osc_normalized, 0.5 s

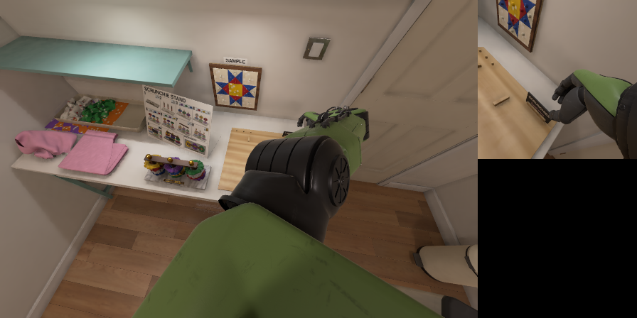R 103 -751 870, 17 7 -98, 69 -72 7, 23, tips 15 28 124, 23 66 126, 6 66 125, -10 40 66. Base. Head -58 60. Camera 85 -57 1557, 26 -42 -87, -85 -53 0

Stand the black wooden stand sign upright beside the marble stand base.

[-0.009, -0.023, -0.073, 0.157, -0.199, -0.403, 0.51, 0.000, 0.000, 0.000, 0.000, 0.000, 0.000, 0.000, 0.000, 0.000, 0.000, 0.000, 0.000, 0.000, 0.000, 0.000, 0.000, 0.000]
